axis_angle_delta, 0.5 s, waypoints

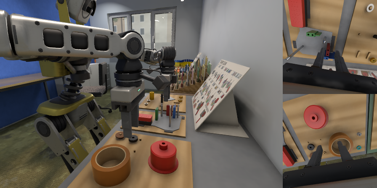R 410 -268 123, 0 0 -100, 1 -100 0, 44. L 457 81 96, 1 0 -100, 9 100 0, 28. Base. Camera 543 -583 323, -29 91 -30, 95 30 -2

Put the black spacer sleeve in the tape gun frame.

right position: 0.0 0.1 -0.1
left position: -1.8 5.7 0.0; rotation: 0.00 0.00 -1.00 49.8
base: 0.0 0.0 0.0
